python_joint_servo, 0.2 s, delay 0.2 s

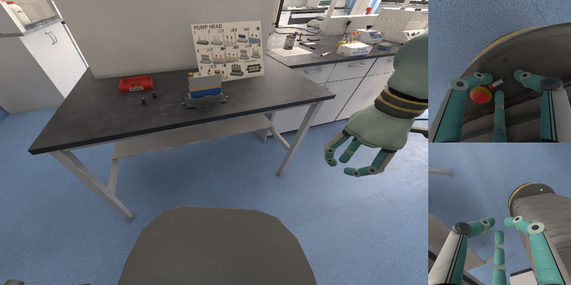R joints 110 62 -81 127 -115 133 60, 345 -290 930, 0 0 -100, -77 64 0, 21, tips 0 -18 147, 16 10 146, -16 9 147. L joints -9 37 -89 86 4 -56 -68, -29 213 267, 0 -3 -100, 100 3 0, 41, tips 0 37 147, 20 -12 146, -21 -12 147. Torso joints 187. Base. Head 3 45. Camera 104 4 1225, 70 4 -71, 5 -100 0
right.servo_j([1.914, 1.088, -1.406, 2.224, -2.008, 2.324, 1.048])
right.gripper.move(0.021)
right.move_thumb(0.000, -0.018, 0.147)
right.move_index(0.016, 0.010, 0.146)
right.move_middle(-0.016, 0.009, 0.147)
left.servo_j([-0.149, 0.644, -1.546, 1.504, 0.078, -0.971, -1.182])
left.gripper.move(0.041)
left.move_thumb(0.000, 0.037, 0.147)
left.move_index(0.020, -0.012, 0.146)
left.move_middle(-0.021, -0.012, 0.147)
torso.move(0.187)
base.move(0.000, 0.000, 0.000)
head.move(0.053, 0.785)

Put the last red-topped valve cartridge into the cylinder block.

right.move_middle(-0.016, 0.008, 0.146)
left.gripper.move(0.034)
left.move_thumb(0.000, 0.038, 0.146)
left.move_index(0.015, -0.009, 0.146)
left.move_middle(-0.016, -0.010, 0.146)
